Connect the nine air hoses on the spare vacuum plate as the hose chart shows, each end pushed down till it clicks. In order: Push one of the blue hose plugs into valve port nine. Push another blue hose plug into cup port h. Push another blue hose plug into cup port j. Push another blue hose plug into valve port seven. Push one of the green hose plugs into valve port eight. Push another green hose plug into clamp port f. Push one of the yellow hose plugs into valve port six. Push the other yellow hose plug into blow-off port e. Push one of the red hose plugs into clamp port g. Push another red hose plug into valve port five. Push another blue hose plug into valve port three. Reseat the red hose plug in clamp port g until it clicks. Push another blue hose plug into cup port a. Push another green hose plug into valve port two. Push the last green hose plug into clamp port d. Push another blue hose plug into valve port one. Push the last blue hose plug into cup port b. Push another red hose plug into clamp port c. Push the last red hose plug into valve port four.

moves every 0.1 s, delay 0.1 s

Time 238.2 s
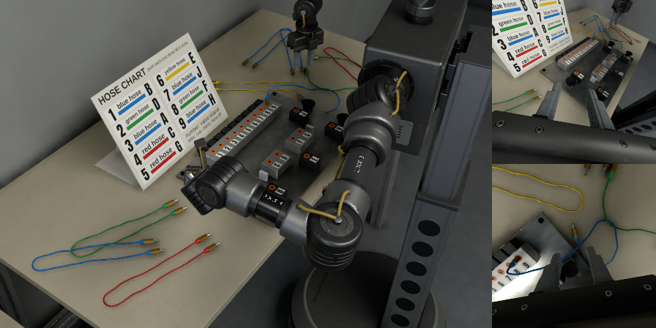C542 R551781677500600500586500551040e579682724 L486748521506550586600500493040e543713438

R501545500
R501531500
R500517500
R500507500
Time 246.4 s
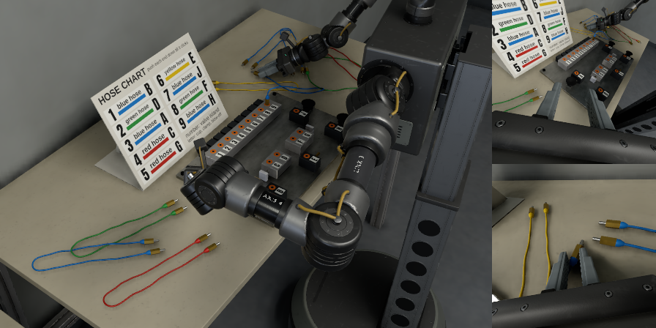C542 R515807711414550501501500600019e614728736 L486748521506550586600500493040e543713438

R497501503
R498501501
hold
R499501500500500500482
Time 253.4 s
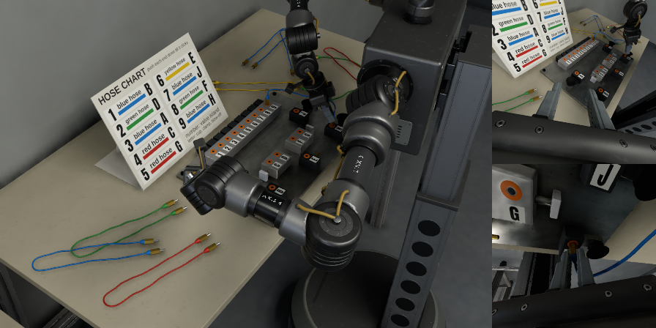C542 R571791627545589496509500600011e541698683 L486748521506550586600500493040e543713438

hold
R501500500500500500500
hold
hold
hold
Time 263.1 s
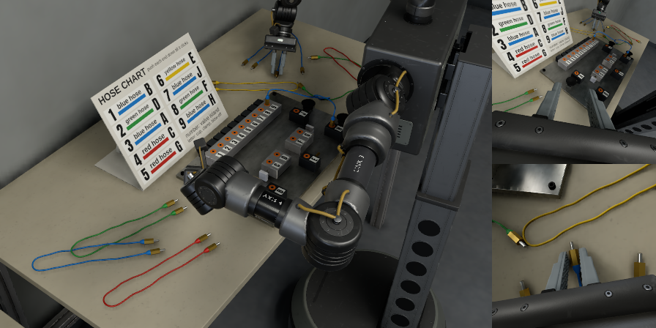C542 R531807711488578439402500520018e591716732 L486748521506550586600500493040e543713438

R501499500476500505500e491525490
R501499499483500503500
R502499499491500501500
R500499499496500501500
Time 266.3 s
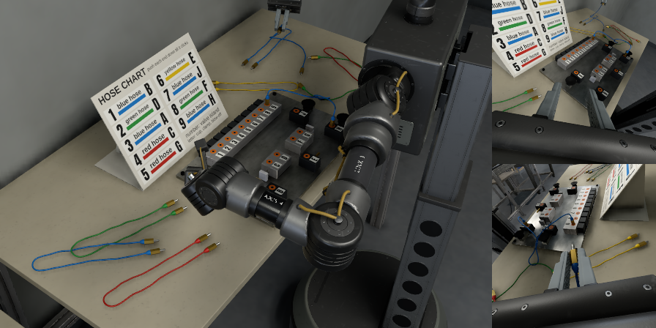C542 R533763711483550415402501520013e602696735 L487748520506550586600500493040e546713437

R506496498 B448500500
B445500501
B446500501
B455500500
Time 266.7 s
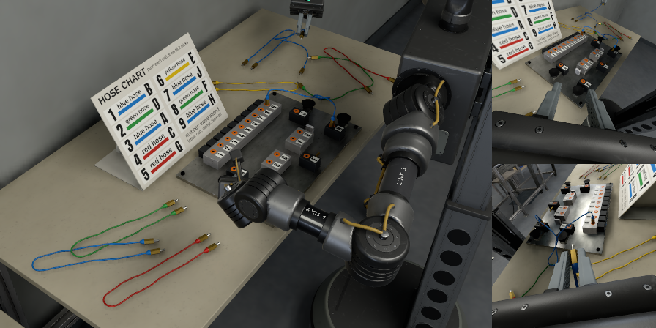C542 R553762701483550415402500520013e621696726 L508748511506550586600500493040e565713428

B465500500
B480500500
B494500503
B500500513
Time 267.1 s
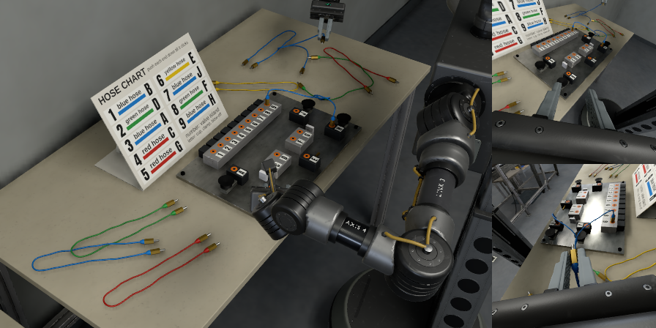C542 R568762695483550415402500520013e635696720 L522747505505550587600501493040e579713422

B501500527
R499500499 L500501498 B500500541
R501498497 B500500552
R501498497 B500500561
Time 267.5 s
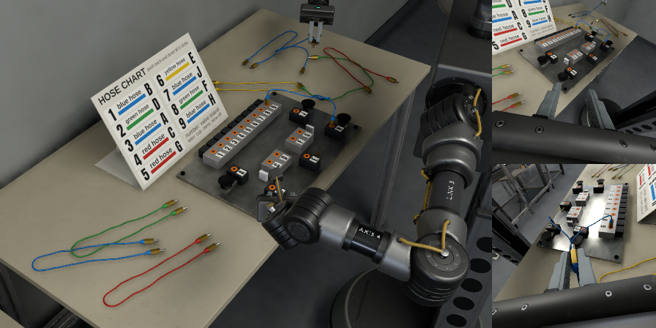C542 R557763690489550414401500513013e624696718 L525748496500550587600500500040e589713417

R499499498 B500500567
L499500500 B500500573
B500500574
B500500574
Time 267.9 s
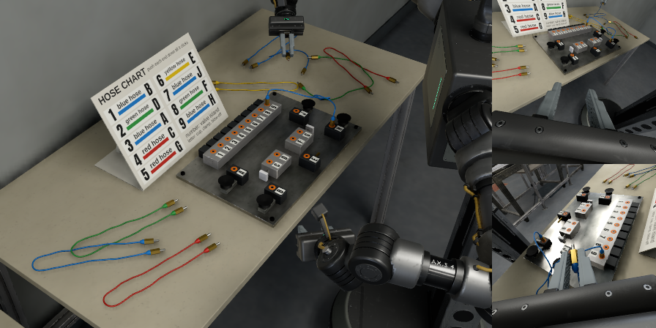C542 R534762667507550414400500492013e593696709 L542748471482550585598500520040e620713407

B500500571
B500500565
B500500557
L499500502 B500500547
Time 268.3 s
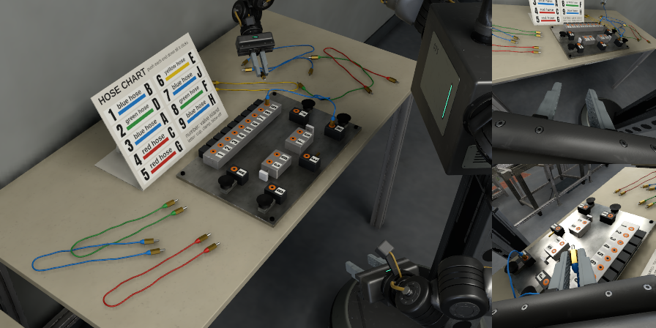C542 R517762642523550417404500474013e564696693 L562748451466550580592500539040e654713404

B500500534
R501500502 B500500521
L499499501
L498499502
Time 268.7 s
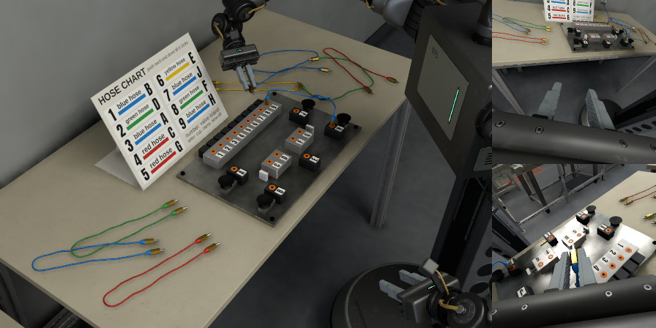C542 R507762623534550420408500461013e550696682 L578748440456550575586500551040e672713405

R500501502
hold
hold
hold
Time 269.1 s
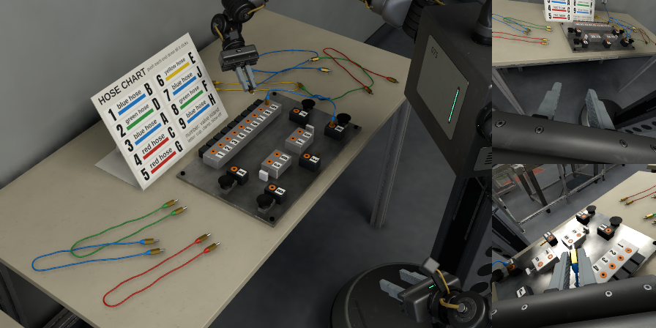C542 R507762624534550420408500461013e550696682 L577748441456550575586500551040e672713405

R502500500503501501500
R504500501507503503500
R509500503513505506500
R515500506519507508500
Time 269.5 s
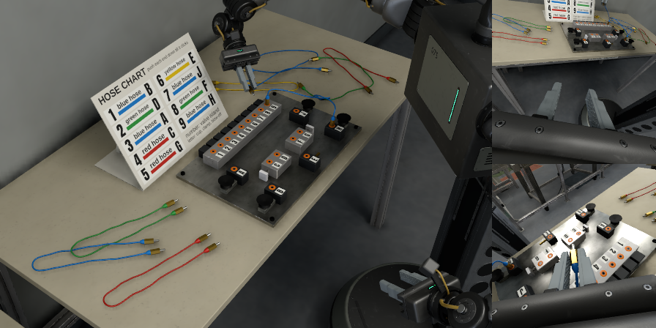C542 R508763623532554422407500462013e551695684 L577748441456550575586500551040e672713405

R520501509525508508500
R523501512529509508500
R525500514530509508500
R525500516531509507500
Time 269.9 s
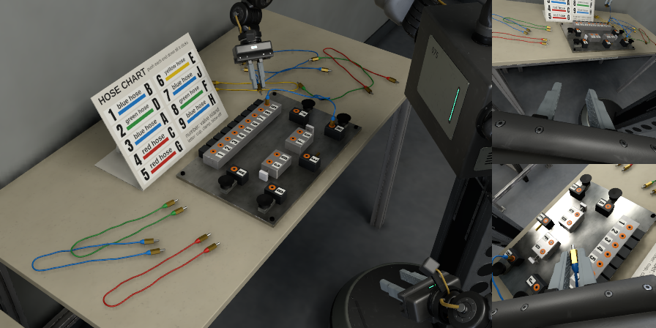C542 R515763627517578440404500473013e561688693 L577748441456550575586500551040e672713405

R525500516531509506500e503485499
R525499516531509505500
R526498516532509504500e486475479
R526498516532509503500e479469468
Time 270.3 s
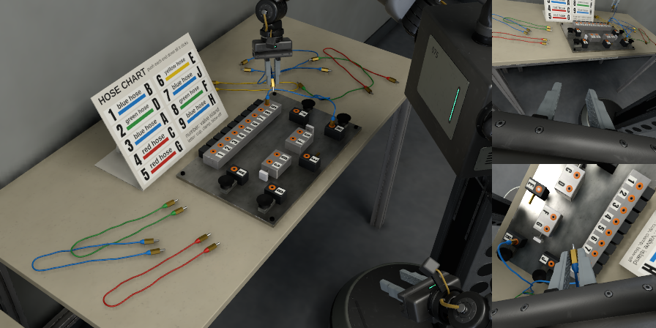C542 R525763633504597475401500485013e564681694 L577748441456550575586500551040e672713405

R527498517532509502500e474465456
R528498516532509501500e470463444
R527501516531509500500e468464432
R526507515529509499500e467473425
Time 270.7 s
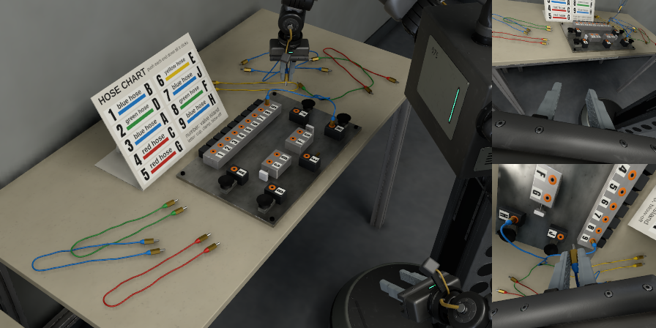C542 R536762639499599517400499497013e555669679 L577748441456550575586500551040e672713405

R520520512523507498500e467497434
R515534508516505498500e468521450
R508546504508503499500
R503551503
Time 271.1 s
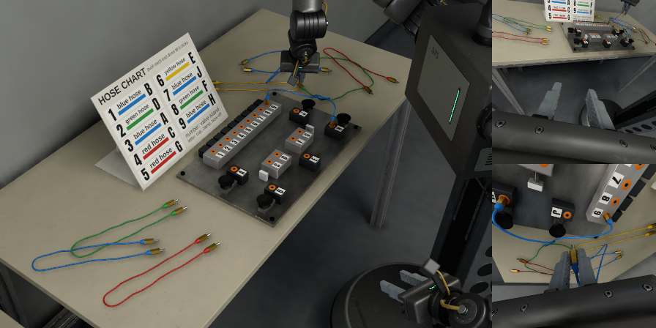C542 R544769644503588548400500507013e542666654 L577748440456550575586500551040e672713405

R501542501
R501529500
R501514499
hold
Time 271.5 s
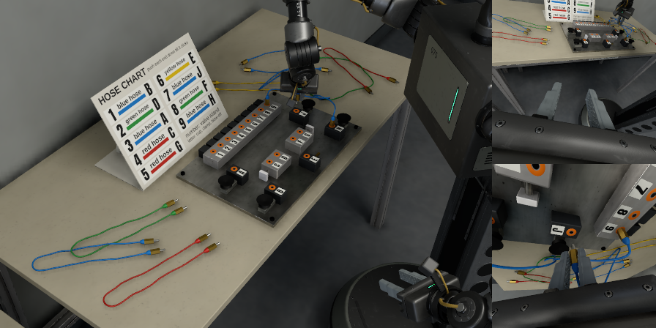C542 R545786645504587550400500508013e536680649 L577748441456550575586500551040e672713405

hold
hold
hold
hold
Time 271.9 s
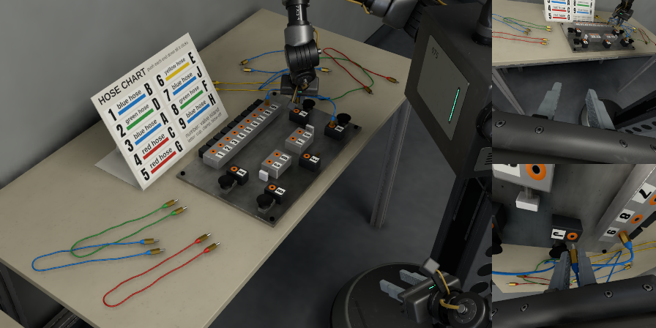C542 R545787645504587550400500508013e535682649 L577748441456550575586500551040e672713405

R500501500
R499503500
R499505501
R499506501
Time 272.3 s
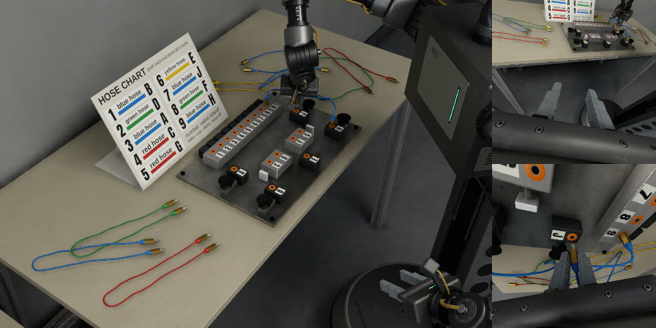C542 R545788645504587550400500508013e535682649 L577748441456550575586500551040e672713405

R500506500
R500506500
R500506500
R500506500
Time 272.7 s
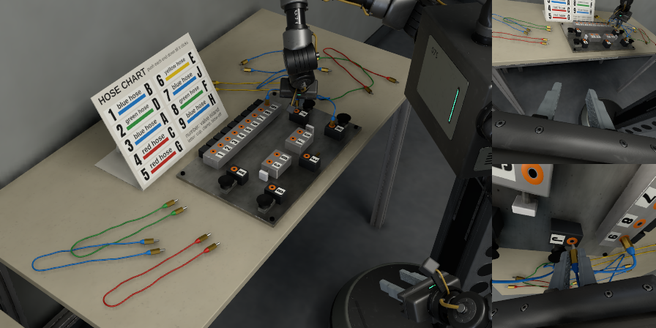C542 R544790645504587550400500508013e535684649 L577748441456550575586500551040e672713405

R501506500
R500506500
R500506500
R500506500
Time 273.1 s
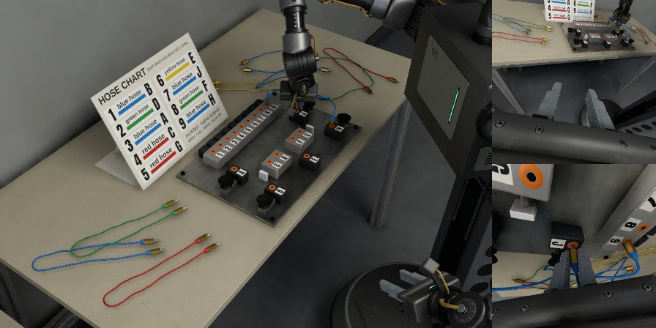C542 R544792645504587550400500508013e534687648 L577748441456550575586500551040e672713405

R500507500500500500500
R500508500
R500508500
R500509500
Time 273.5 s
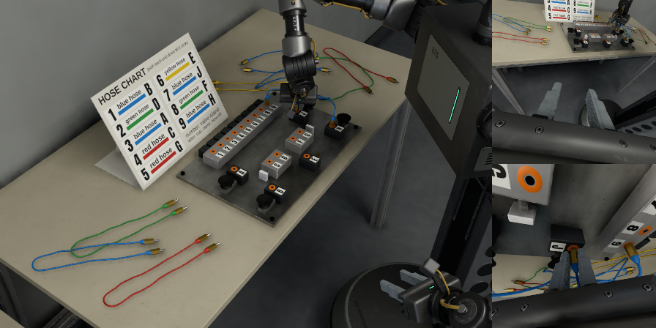C542 R544794645504586551400500508013e533688647 L577748441456550575586500551040e672713405

R500511500
R500512500
R500510500e499503498
R499501500499500500500e501501502 L499500501
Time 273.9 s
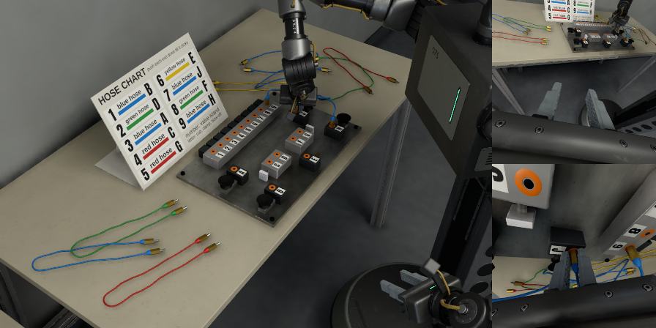C542 R544795645504586551400499508013e533690647 L578748441456550575586500551040e672713405

Re501501505
hold
hold
hold
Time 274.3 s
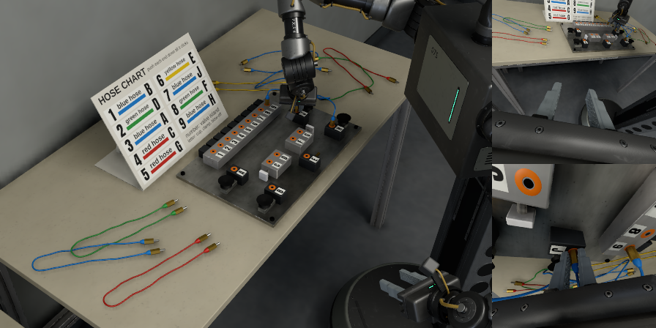C542 R544795645504586551400500508013e533690647 L577748441456550575586500551040e672713405

hold
R500500500499500500500
R500499500
hold
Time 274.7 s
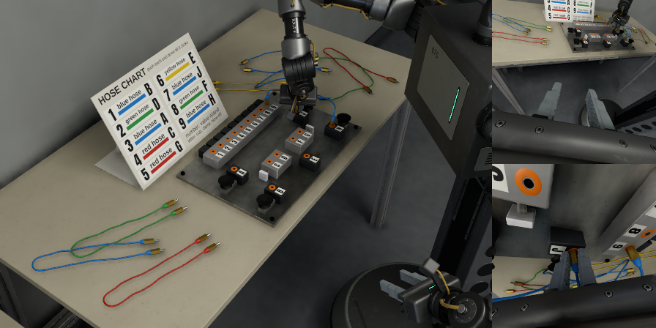C542 R544795645504586551400500508013e533690647 L577748441456550575586500551040e672713405

hold
hold
R500499500500500500510
R500499500500500500509
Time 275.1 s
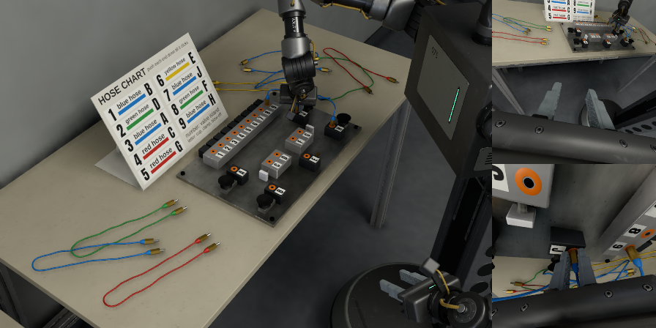C542 R544795645504586550400500508013e533690648 L577748441456550575586500551040e672713405

hold
hold
R500499499
R500495497
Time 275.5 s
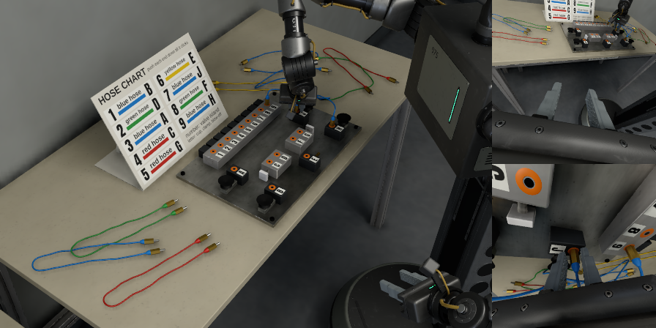C542 R544795645504586550400500508022e533689648 L577748441456550575586500551040e672713405

R500489494
R500479490
R499469487
R499460487
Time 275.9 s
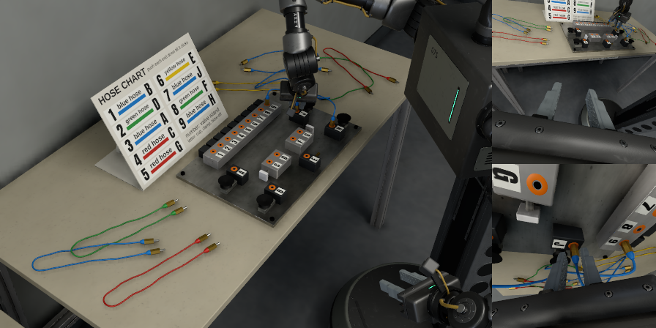C542 R544789642504586550400500508022e534686646 L577748441456550575586500551040e672713405

R499454490
R500454495e514456500
R500459499e517453497
R500469501e515463497
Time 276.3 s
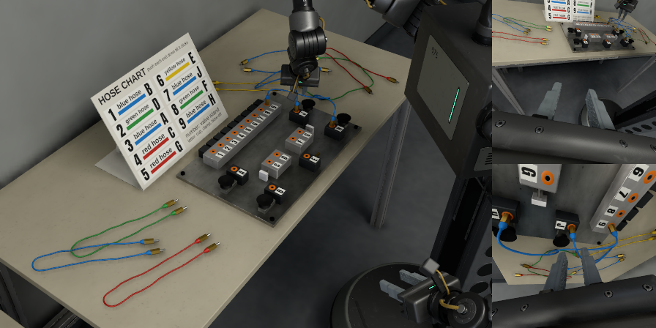C542 R544772638504587550400500508022e537671646 L577748441456550575586500551040e672713405

R500479501e511477500
R500490500e505490501
hold
hold
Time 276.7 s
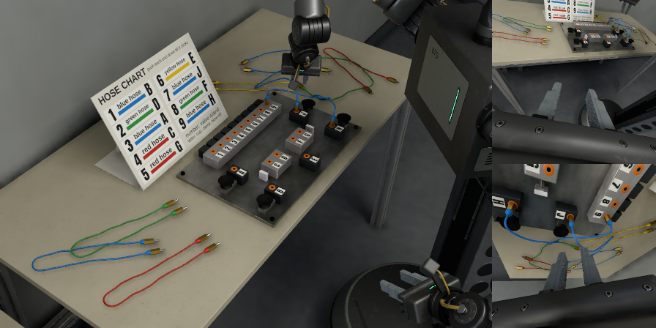C542 R544764638504586550400500508022e542660645 L577748441456550575586500551040e672713405

hold
hold
R500498500500500500518
R500496500
R500495500
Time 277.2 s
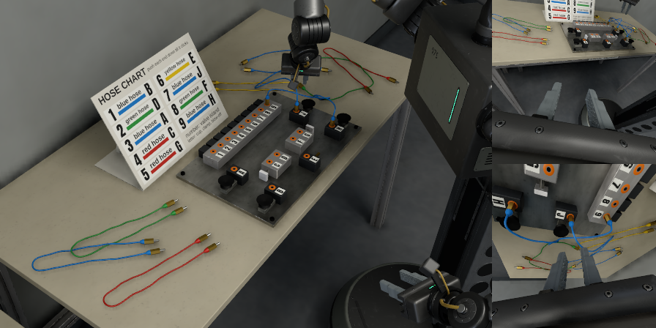C542 R544764638504586550400500508025e542660645 L577748441456550575586500551040e672713405

R500495500
hold
hold
hold
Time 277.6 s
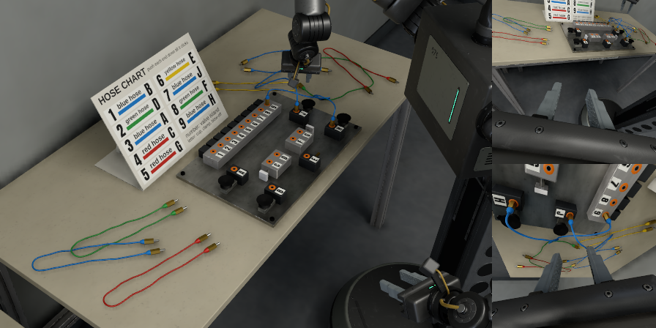C542 R544763638504586550400500508040e543659646 L577748441456550575586500551040e672713405

R500500501
R500495501e500495500 L500495500e500495500
R500488500e500487500 L500487500e500487500
R500479500e501479500 L500479500e500480500
R501473500e503474501 L500473500e500477500
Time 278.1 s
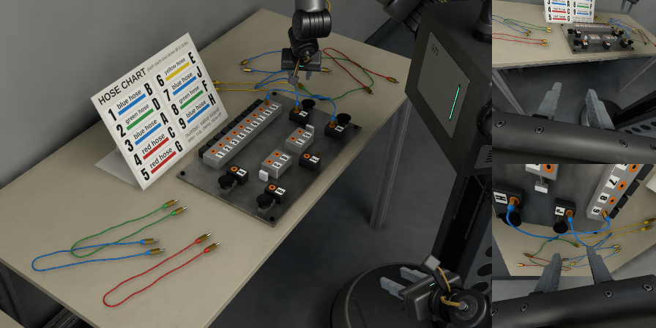C542 R544759638504586550400500508040e543657646 L577745441456550575586500551040e672711405

R501475500e502476501 L501475501e500478500
R500478500e501478501 L501477501e500480500
R500481501e499480500 L500480500e500480500
R500478500e500478501 L499478500e499478500
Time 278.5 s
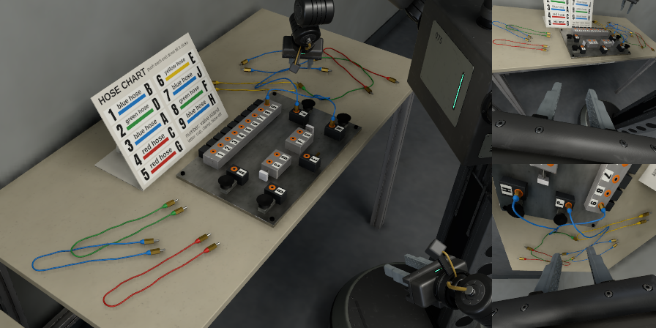C542 R544750638504587550400500508040e544647646 L577735441456550575586500551040e672703405

R500479500e499479500 L500480500e500478500
R500484500e497483499 L500485500e500479500
Re497492498 L501493500e500487500
hold
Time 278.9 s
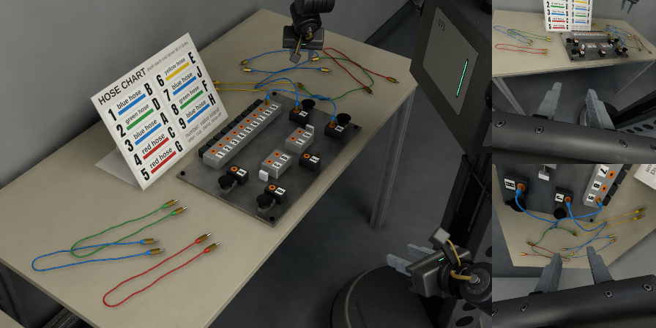C542 R544742638504586550400500508040e543639646 L577728441456550575586500551040e672694405

hold
L499499500
hold
hold
R500500501499503500500
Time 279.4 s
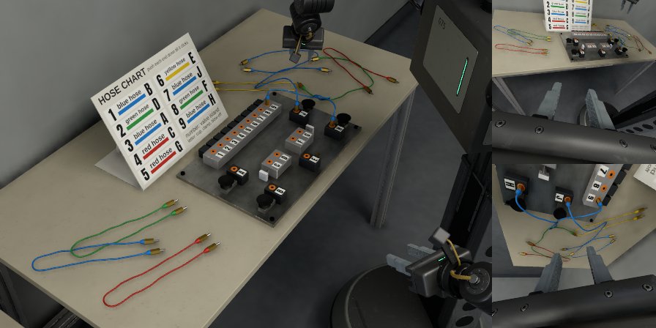C542 R544743638504586550400500508040e543639646 L577728441456550575586500551040e672693405

R498502503499507500500
R496504507497514500500
R495507512496522501500
R494509518495529502500
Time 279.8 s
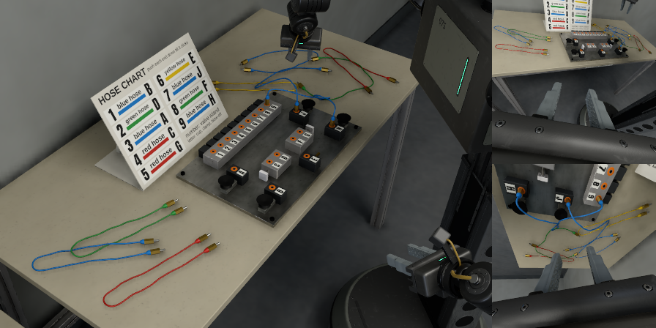C542 R543743639509587548401500517040e543640649 L577728441456550575586500551040e672693405

R494511522495533502500
R494511524495534503500e513513542
R494511524495534504500e515513540
R495510524496534504500e517514540
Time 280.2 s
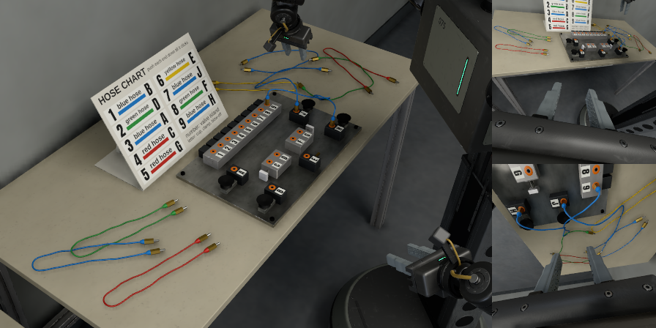C542 R541747647524591535417500556040e547645664 L577728441456550575586500551040e672693405

R495510524496534505500e520514540
R495511526497535505500e522519541
R495511527497535506500e525525543
R496511527498534506500e527525541
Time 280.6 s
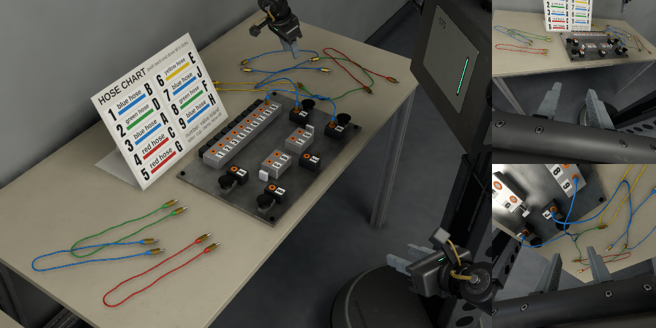C542 R539751655530593519447500585040e554651680 L577728441456550575586500551040e672693405

R497511527499534506500
R498510527500534506500
R499510527500534506500
R499510527501534506500e532524530
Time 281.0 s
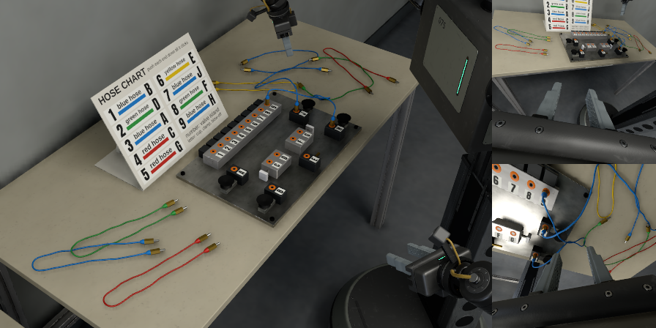C542 R537756668527596500498500600040e565660695 L577728441456550575586500551040e672693405

R500511527502534506500
R502511528503534506500
R503511528503534506500
R504510527503534505500
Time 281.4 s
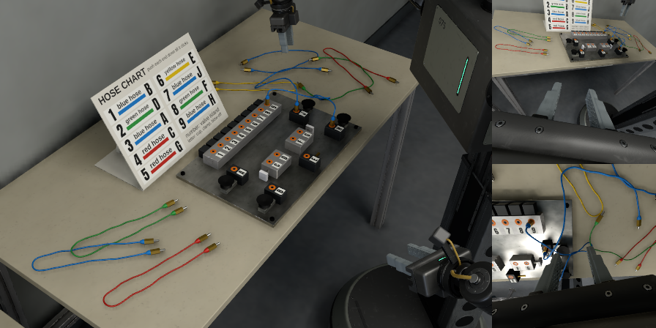C542 R537760678517598492543500590040e578669705 L577728441456550575586500551040e672693405

R505510527504534504500
R506511527505534504500e527523514
R507512526505534504500e527522511
R509514526506534503500e524517509
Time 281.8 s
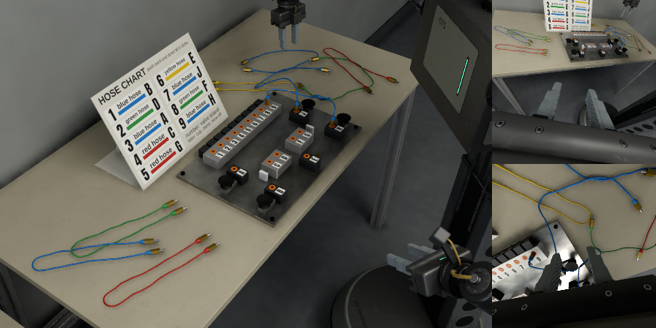C542 R539764689506599491579500561040e589678712 L577728441456550575586500551040e672693405

R509514525506534502500e520512507
R511515524506535501500
R512515523506535501500
R513515522507534500500
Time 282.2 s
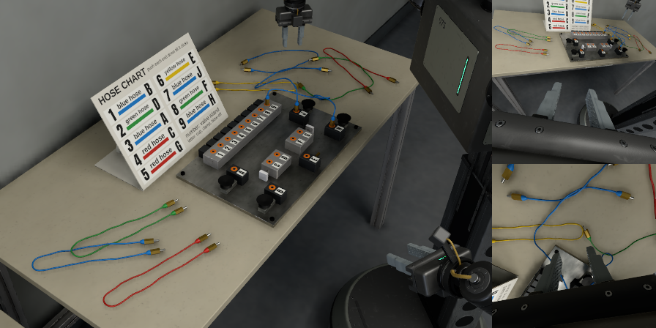C542 R543770699501600497598500517040e598684715 L577728441456550575586500551040e672693405

R514515521507534500500
R515515520506534499500
R516515519506534498500
R517515517505534497500
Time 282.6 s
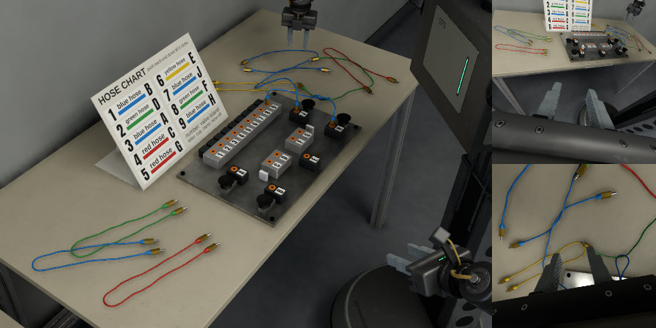C542 R548776708501600506596500471040e602686716 L577728441456550575586500551040e672693405

R517514516505534497500
R517514514505534497500
R518515513505534496500
R519515512504535495500
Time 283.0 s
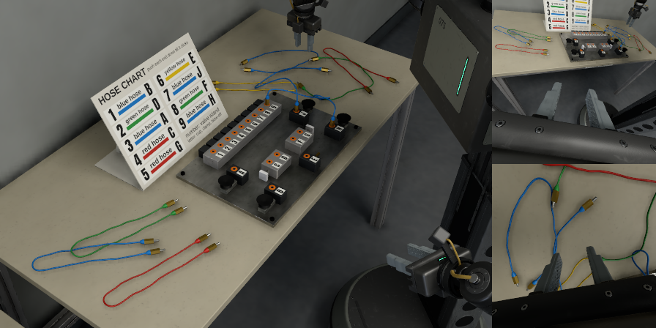C542 R555782714509599510572500431040e601686716 L577728441456550575586500551040e672693405

R518515511503535494500
R517514509502535494500
R518515508502534494500
R518515507501534494500
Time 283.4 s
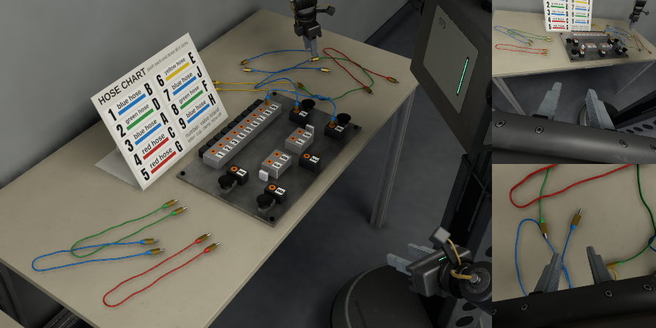C542 R562788718521597507532500405040e597686715 L577728441456550575586500551040e672693405

R517514506500534494500e493507498 Le499500500
R515513505500533495500
R515513504500531495500
R511510503499525496500
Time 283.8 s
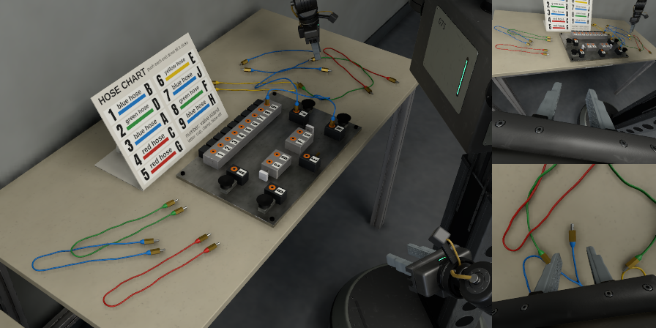C542 R569794721530595496486500401040e594688714 L577728441456550575586500551040e672693405

R508507502499518497500
R505504501499510499500
hold
R501500500500501500500
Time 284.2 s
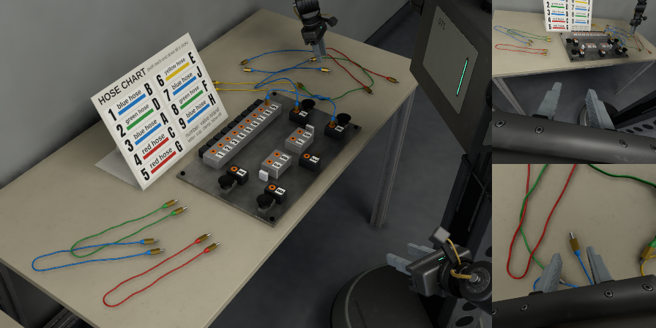C542 R572797722532594487460500408040e592690713 L577728441456550575586500551040e672693405

hold
hold
R501503499500498500488
R503506498500496500500
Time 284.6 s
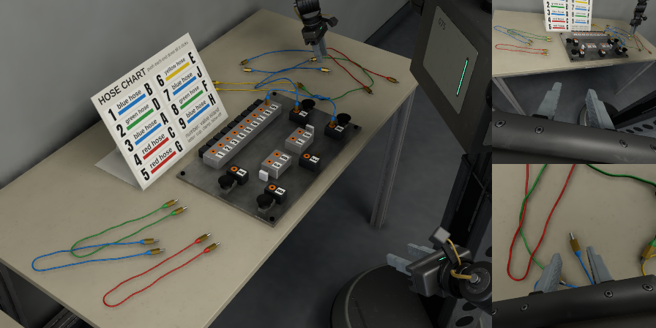C542 R572797722531594486460500409040e593690713 L577728441456550575586500551040e672693405

R505512498500494500500
R505516497500492500500
R506519497500492500500
R506519497500493500500e496510497
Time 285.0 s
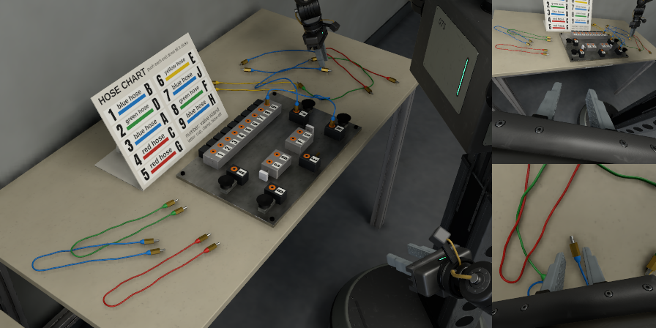C542 R574802721533594489468500405028e591691713 L577728441456550575586500551040e672693405

R505516499500496500500
R504511500
hold
R500501499
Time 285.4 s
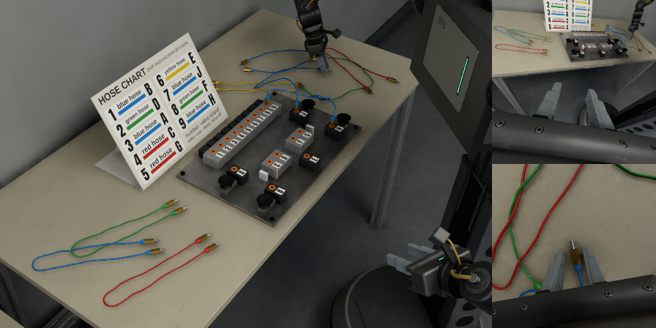C542 R576808720533594491472500404028e589694711 L577728441456550575586500551040e672692405

hold
R500500500500500500472
hold
R500500500
